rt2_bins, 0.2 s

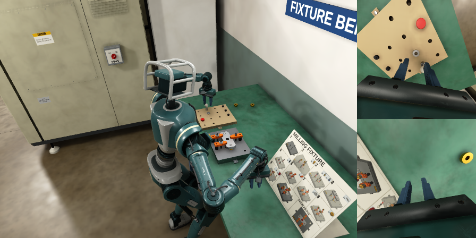R 271 -429 66, -1 0 -100, -95 32 1, 27. L 386 311 110, -1 0 -100, -54 84 0, 40. Base. Camera -285 -1101 1085, 24 78 -57, 93 -36 -11

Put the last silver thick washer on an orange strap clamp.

0 128 128 128 128 128 128 193 128 128 105 127 129 132 163 128 128 128
